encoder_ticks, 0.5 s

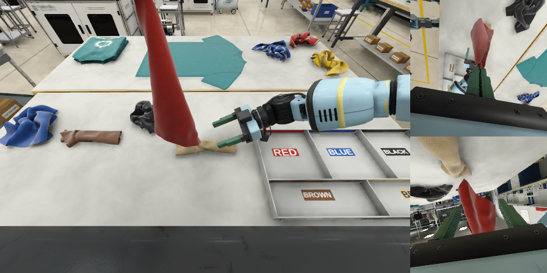R joints 120 33 -131 91 13 40 62, 490 -44 953, -12 91 -41, -99 -14 0, 76. L joints 146 21 -82 68 121 -109 -26, 485 100 1333, 2 -20 -98, 99 11 0, 2. Torso joints 452. Base. Head 0 52. Camera 161 0 1360, 62 0 -79, 0 -100 0
3412,2424,559,3086,2191,2508,2754,76,3705,2285,1113,2817,3424,809,1757,2,452,0,0,2048,2048,2640

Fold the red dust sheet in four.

3412,2424,559,3085,2191,2508,2754,76,3705,2285,1113,2816,3424,809,1756,0,452,0,0,2048,2047,2639
